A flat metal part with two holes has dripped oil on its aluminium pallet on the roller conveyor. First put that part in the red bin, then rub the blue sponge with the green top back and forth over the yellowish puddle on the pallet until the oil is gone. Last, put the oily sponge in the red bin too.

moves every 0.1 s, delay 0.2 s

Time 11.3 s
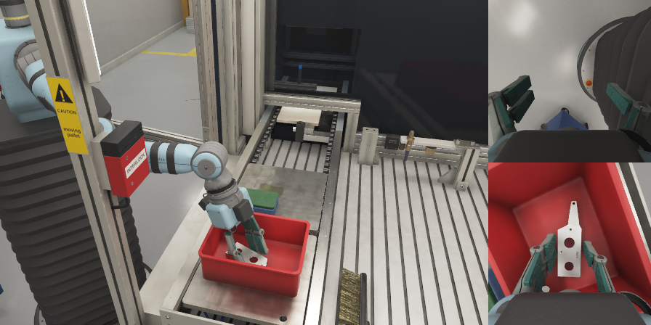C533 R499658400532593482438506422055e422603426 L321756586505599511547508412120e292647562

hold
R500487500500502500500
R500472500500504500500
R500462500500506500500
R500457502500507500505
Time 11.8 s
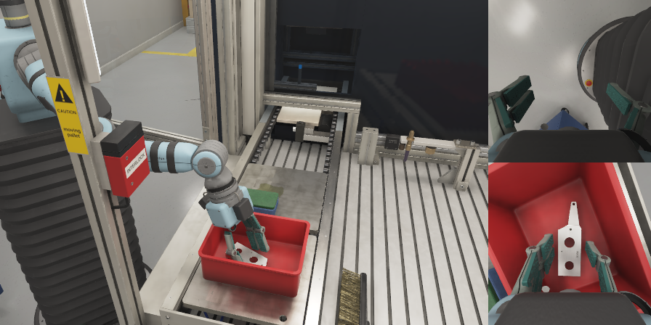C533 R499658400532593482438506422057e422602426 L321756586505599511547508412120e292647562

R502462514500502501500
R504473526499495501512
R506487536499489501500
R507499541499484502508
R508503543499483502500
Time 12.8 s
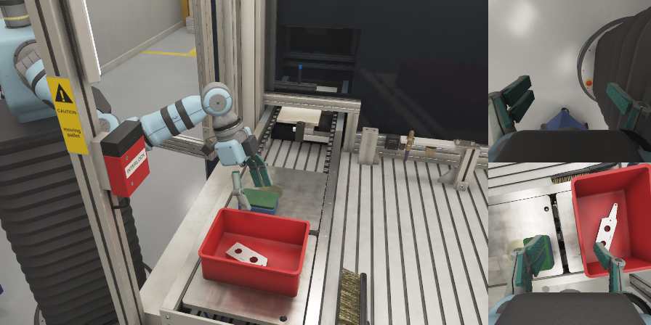C533 R502637427533593486457501410085e427603431 L321756586505599511547508412120e292647562

R506519530500496501500
R504516522500498500500
R502509511
hold
R499500500
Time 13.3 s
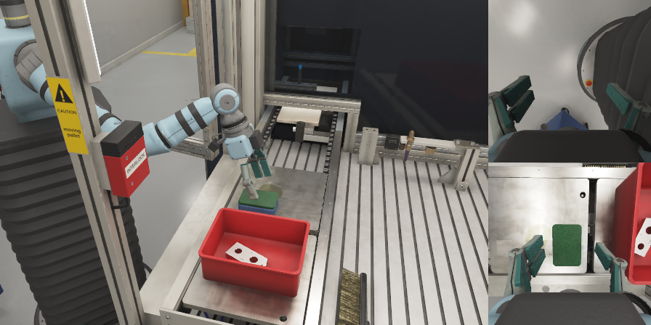C533 R506645447532594490473499404088e432613443 L321756586505599511547508412120e292647562

hold
R500502500
R499511500
R498521499
R499522499
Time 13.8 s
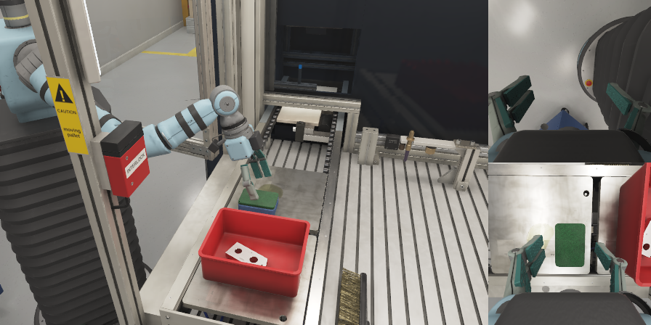C533 R506647449533594490473500404088e432614443 L321756586505599511547508412120e292647562

R500518500
R500510500
R499503500
hold
R500500501500500500460
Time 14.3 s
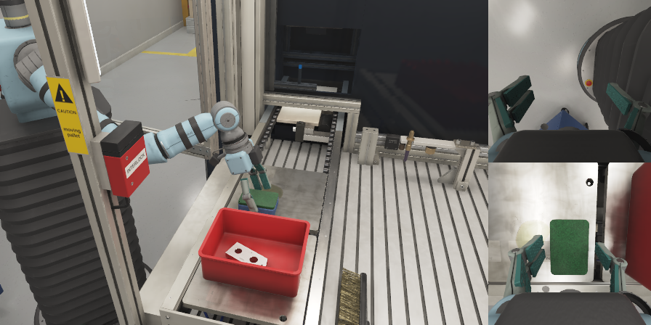C533 R505657449533594490473500404088e429617443 L321756586505599511547508412120e292647562

R500500500500500500460
R500500500500500500460
R500500500500500500464
hold
hold
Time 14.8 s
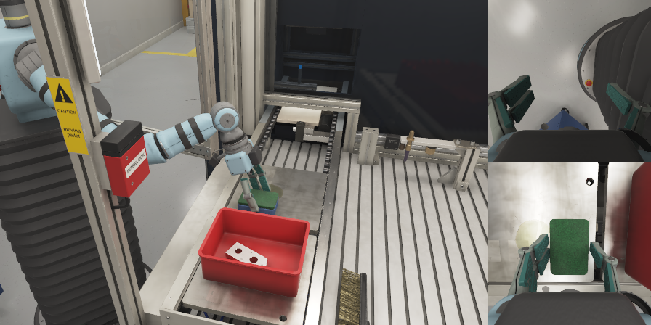C533 R505657449533594490473500404062e429618443 L321756586505599511547508412120e292647562

hold
hold
hold
hold
R503492503
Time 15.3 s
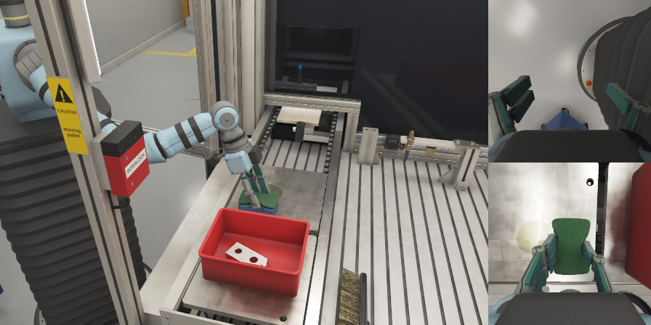C533 R505656449533594491473500404045e429617443 L320756586505599511547508412120e292647562

R508484508
R514491516
R517502521500500500500
R514511517
R507516511
